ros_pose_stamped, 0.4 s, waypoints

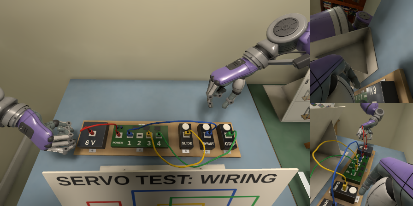R 355 -193 971, -41 4 -91, 3 100 3, 14, tips 16 27 124, 15 68 125, 6 44 74, -10 40 66. L 280 251 905, 30 -63 -72, 87 49 -6, 13, tips 18 -27 107, 17 -67 107, 6 -44 75, -10 -40 67. Base. Head 0 59. Camera 137 0 1340, 52 0 -86, 0 -100 0
right_pose: {position: {x: 0.3553, y: -0.1932, z: 0.9713}, orientation: {x: -0.011, y: -0.978, z: -0.019, w: 0.208}}
right_gripper: {position: 0.0135}
right_thumb: {thumb_x: 0.0157, thumb_y: 0.0271, thumb_z: 0.1239}
right_index: {index_x: 0.0155, index_y: 0.0676, index_z: 0.1252}
right_middle: {middle_x: 0.0064, middle_y: 0.0436, middle_z: 0.0743}
right_ring: {ring_x: -0.0102, ring_y: 0.0399, ring_z: 0.0659}
left_pose: {position: {x: 0.2805, y: 0.2509, z: 0.9051}, orientation: {x: 0.459, y: 0.806, z: -0.213, w: 0.308}}
left_gripper: {position: 0.0133}
left_thumb: {thumb_x: 0.0176, thumb_y: -0.0271, thumb_z: 0.1068}
left_index: {index_x: 0.0173, index_y: -0.0668, index_z: 0.1075}
left_middle: {middle_x: 0.0061, middle_y: -0.0438, middle_z: 0.0750}
left_ring: {ring_x: -0.0099, ring_y: -0.0398, ring_z: 0.0667}
base: {forward: 0.0000, left: 0.0000, turn_left: 0.000}
head: {pan: 0.001, tilt: 1.028}

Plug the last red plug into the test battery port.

right_pose: {position: {x: 0.3682, y: -0.2373, z: 1.0401}, orientation: {x: -0.010, y: -0.978, z: -0.018, w: 0.209}}
right_gripper: {position: 0.0136}
right_thumb: {thumb_x: 0.0163, thumb_y: 0.0269, thumb_z: 0.1239}
right_index: {index_x: 0.0153, index_y: 0.0675, index_z: 0.1250}
right_middle: {middle_x: 0.0063, middle_y: 0.0438, middle_z: 0.0739}
right_ring: {ring_x: -0.0102, ring_y: 0.0400, ring_z: 0.0657}
left_pose: {position: {x: 0.2728, y: 0.3026, z: 0.9560}, orientation: {x: 0.459, y: 0.806, z: -0.214, w: 0.308}}
left_gripper: {position: 0.0134}
left_thumb: {thumb_x: 0.0176, thumb_y: -0.0270, thumb_z: 0.1068}
left_index: {index_x: 0.0178, index_y: -0.0665, index_z: 0.1076}
left_middle: {middle_x: 0.0061, middle_y: -0.0437, middle_z: 0.0740}
left_ring: {ring_x: -0.0099, ring_y: -0.0398, ring_z: 0.0665}
base: {forward: -0.0001, left: 0.0000, turn_left: 0.000}
